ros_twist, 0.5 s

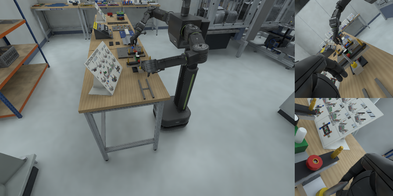R 445 -220 1032, 1 2 -100, 93 37 1, 0, tips 10 31 104, 13 48 106, 6 38 59, -8 34 53, -18 34 47. L 446 354 1070, -1 -34 -94, -1 94 -34, 52, tips 13 -7 105, 20 -71 106, 6 -72 105, -9 -34 55, -18 -33 50. Base. Camera 655 1178 1595, -19 -71 -67, -97 23 2

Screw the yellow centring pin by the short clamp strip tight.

right_twist: {linear: {x: -0.001, y: 0.001, z: 0.001}, angular: {x: 0.00, y: 0.00, z: 0.00}}
right_gripper: {position: 0.005}
right_thumb: {thumb_x: -0.020, thumb_y: -0.013, thumb_z: 0.004}
right_index: {index_x: 0.014, index_y: 0.013, index_z: 0.003}
right_middle: {middle_x: 0.000, middle_y: 0.000, middle_z: 0.000}
right_ring: {ring_x: 0.000, ring_y: 0.000, ring_z: 0.000}
right_little: {little_x: 0.000, little_y: 0.000, little_z: 0.000}
left_twist: {linear: {x: -0.001, y: 0.001, z: 0.000}, angular: {x: 0.00, y: 0.00, z: 0.00}}
left_gripper: {position: 0.052}
left_thumb: {thumb_x: 0.000, thumb_y: 0.000, thumb_z: 0.000}
left_index: {index_x: 0.000, index_y: 0.000, index_z: 0.000}
left_middle: {middle_x: 0.000, middle_y: 0.000, middle_z: 0.000}
left_ring: {ring_x: 0.000, ring_y: 0.000, ring_z: 0.000}
left_little: {little_x: 0.000, little_y: 0.000, little_z: 0.000}
cmd_vel: {linear: {x: 0.000, y: 0.000}, angular: {z: 0.000}}
